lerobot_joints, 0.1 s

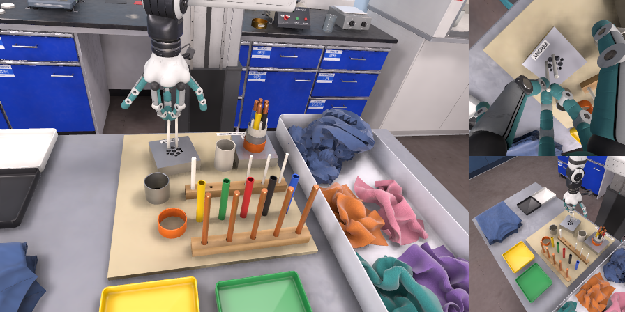R joints 25 35 137 -1 8 -24, 360 -141 153, 0 0 -100, 100 0 0, 2, tips 0 -8 146, 88 -29 145, 7 8 147, -5 6 147, -100 -32 140. Torso joints 884. Camera 995 -156 548, -74 23 -63, 21 97 11
{"j1.pos": 25.1, "j2.pos": 34.6, "j3.pos": 137.1, "j4.pos": -1.3, "j5.pos": 8.1, "j6.pos": -23.7, "grip.pos": 1, "thumb_x.pos": 0.0, "thumb_y.pos": -7.9, "thumb_z.pos": 146.4, "index_x.pos": 88.4, "index_y.pos": -28.5, "index_z.pos": 144.8, "middle_x.pos": 6.8, "middle_y.pos": 8.1, "middle_z.pos": 146.8, "ring_x.pos": -5.2, "ring_y.pos": 6.3, "ring_z.pos": 146.6, "little_x.pos": -99.8, "little_y.pos": -32.1, "little_z.pos": 140.1, "t1.pos": 883.6}

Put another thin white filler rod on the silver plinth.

{"j1.pos": 25.0, "j2.pos": 35.1, "j3.pos": 136.8, "j4.pos": -1.4, "j5.pos": 7.9, "j6.pos": -23.6, "grip.pos": 0, "thumb_x.pos": 0.0, "thumb_y.pos": 0.6, "thumb_z.pos": 141.7, "index_x.pos": 88.6, "index_y.pos": -28.4, "index_z.pos": 144.7, "middle_x.pos": 1.4, "middle_y.pos": -0.7, "middle_z.pos": 141.1, "ring_x.pos": -1.2, "ring_y.pos": 2.1, "ring_z.pos": 143.5, "little_x.pos": -99.8, "little_y.pos": -32.0, "little_z.pos": 140.3, "t1.pos": 883.7}
